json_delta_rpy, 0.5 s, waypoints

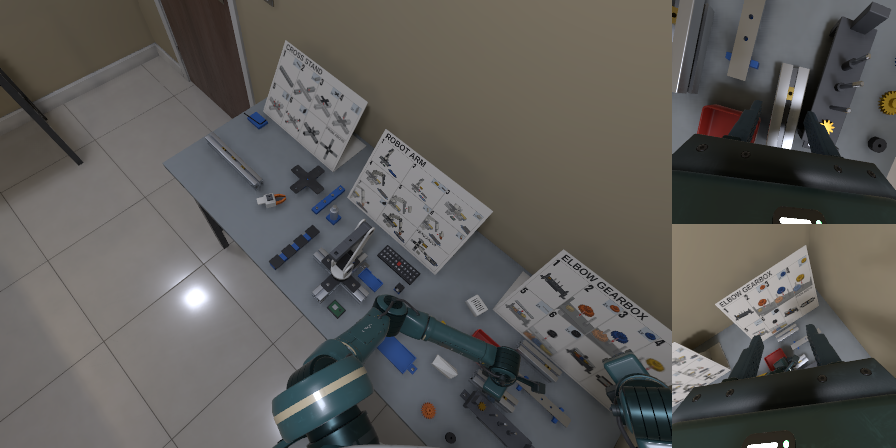R 560 -18 485, 66 -4 -75, -7 -100 0, 60. L 513 7 58, 16 -33 -93, -93 -37 -3, 60. Base. Camera 30 201 1158, 25 38 -89, 89 -46 5

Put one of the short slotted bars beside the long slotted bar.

{"right": {"position": {"x": -0.2, "y": 0.2, "z": -0.2}}, "left": {"position": {"x": 5.7, "y": -6.2, "z": -5.9}, "rotation": {"roll": -0.1, "pitch": 1.3, "yaw": 0.3}}, "base": {"forward": 0.0, "left": -0.1, "turn_left": 0.0}}
